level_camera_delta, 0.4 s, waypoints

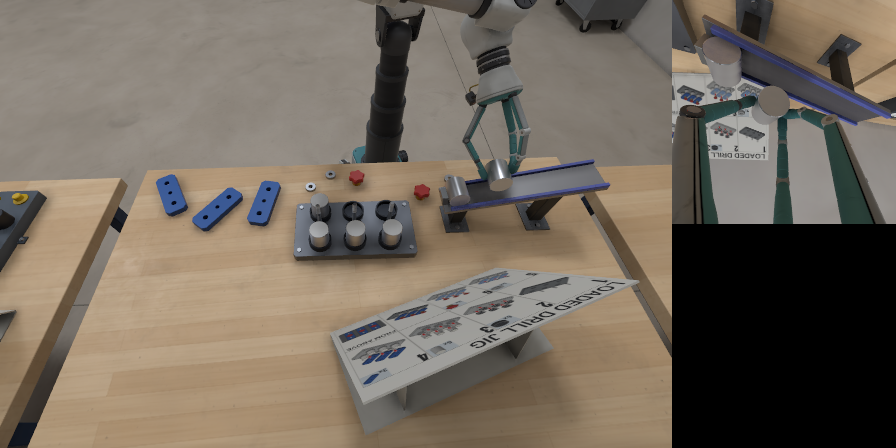R 361 490 452, 25 67 -70, 94 -35 1, 27, tips 0 -53 199, 4 -1 200, -2 -2 199. Base. Camera 679, -2 84 54, 100 3 0

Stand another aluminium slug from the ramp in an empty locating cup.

R452467501511525478531t500527496i461481477m537481478 B500500500
